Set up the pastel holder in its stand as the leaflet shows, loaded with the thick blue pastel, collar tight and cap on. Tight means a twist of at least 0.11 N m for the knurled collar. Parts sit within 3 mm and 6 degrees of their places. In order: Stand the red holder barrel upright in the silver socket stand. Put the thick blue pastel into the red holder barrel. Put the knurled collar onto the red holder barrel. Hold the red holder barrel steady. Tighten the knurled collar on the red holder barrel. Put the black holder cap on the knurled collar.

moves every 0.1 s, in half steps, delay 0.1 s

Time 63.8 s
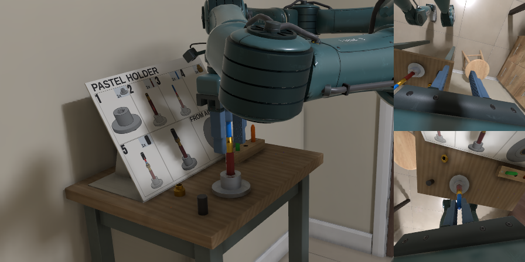C518 R511581511500600499522500598011e564535564 L508573446502600500435501424048e514527372

hold
R500502500
R500504500
R501506501
R501506501
R500508500
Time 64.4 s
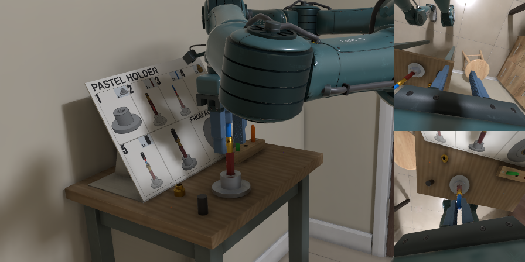C518 R510582511500600499522500598011e564535564 L508573446502600500435501424048e514527372

R500510500
R500510500
R500510500
R501512501
R501512501
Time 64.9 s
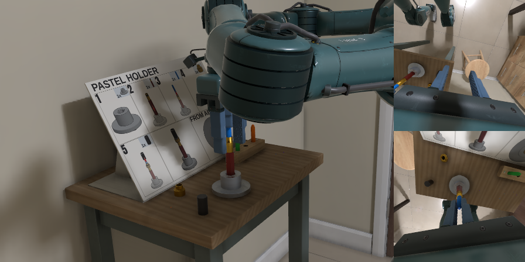C518 R511584511500600500522500598011e564536564 L508573446502600500435501424048e514527372

R500512500
R500510500
R499510501
R500508503
R500506500
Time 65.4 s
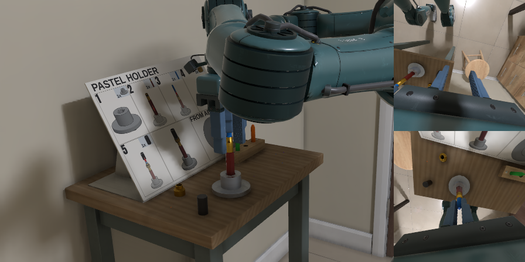C518 R511587511500600499522500598011e565538564 L508573446502600500435501424048e514527372

R500504500
hold
hold
R500502500
R500500500500500500521
R500498500
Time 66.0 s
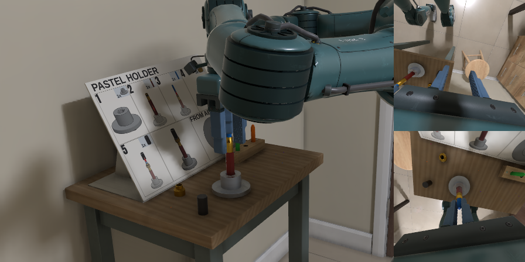C518 R511587511500600499522501598011e565538564 L508573446502600500435501424048e514527372

hold
hold
hold
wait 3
R501498501 L499500501
R503496500 L497500503
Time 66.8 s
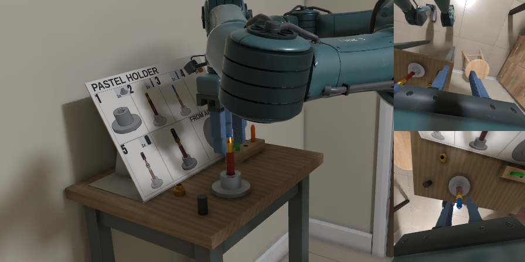C518 R511587511500600499522501598032e565538564 L508573446502600500435501424048e514527372

R503494500500498503500 L493500507
R503494500500496506500 L489502508
R503492500498494510500 L486502511
R504490499497494511500 L484502515
R504488499495492515500 L480504519
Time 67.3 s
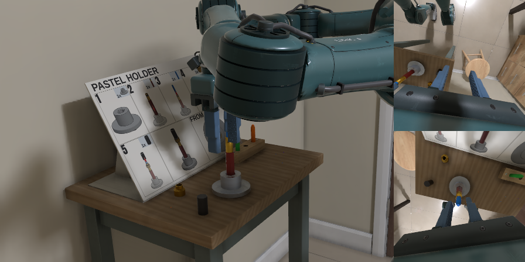C518 R511585511495600499518502598032e566537566 L505573448502600500435501424048e513527374

R504488502495492518500 L477506522
R507490502497490520500 L477508525
R510490502497488523500 L477508528
R513492505495488524500 L474508531
R515494507495488524500 L474508533
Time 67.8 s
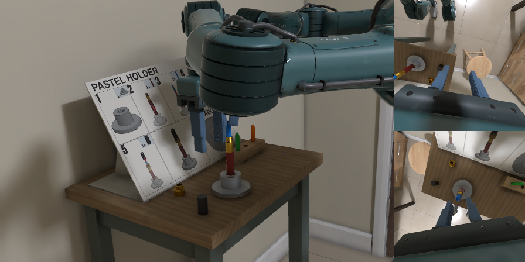C518 R513582511477597494508508599032e572538573 L499575455502600500435501424048e509527381

R515496507494486525500 L471512536e484496535
R515500507495486527500e547508538 L470514538500500500503
R517502509494486528500 L471514542
R518504507495484530500 L472516546501500501497
R517510509495484530500 L472520546
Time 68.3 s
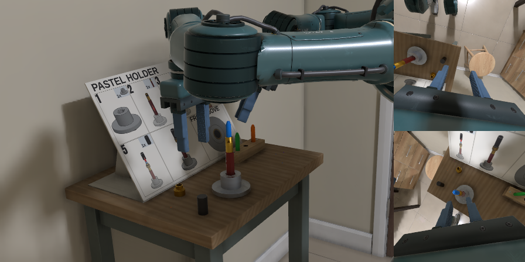C518 R517581513455588485493514599032e584540583 L491579465503600499435501424051e504526391

R514512509494484531500 L472520543
R515518510494484531500 L475522543
R515520510494484531500 L478524546
R513522507495486530500 L481524546
R510522507495486530500 L482526545
